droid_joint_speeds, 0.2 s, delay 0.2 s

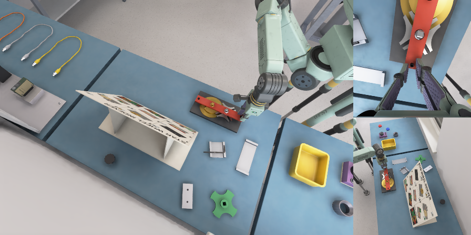R joints 44 123 -74 128 -55 81 99, 517 176 60, 0 0 -100, -22 -97 0, 17. Torso joints 569. Base. Camera 823 507 776, -1 -40 -92, -100 -2 2

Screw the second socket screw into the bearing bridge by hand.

[-0.14, -0.49, 0.18, 0.04, -0.25, 0.42, -1.34, 0.86, 0.012, 0.000, 0.000, 0.00]
